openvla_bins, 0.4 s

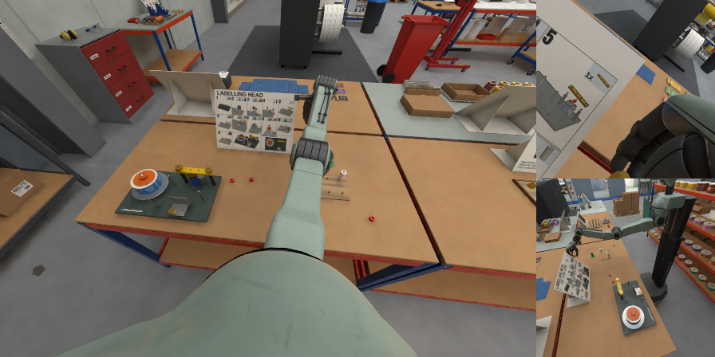R 202 -311 924, 0 58 81, 9 -81 58, 21, tips 20 35 149, 31 75 150, 8 76 149, -13 52 67. Base. Head 7 52. Camera 699, 0 -62 -79

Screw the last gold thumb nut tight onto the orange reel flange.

128 110 106 128 128 128 15 128 128 128 128 128 128 128 128 128 128 128 128 128 128 128 128 128
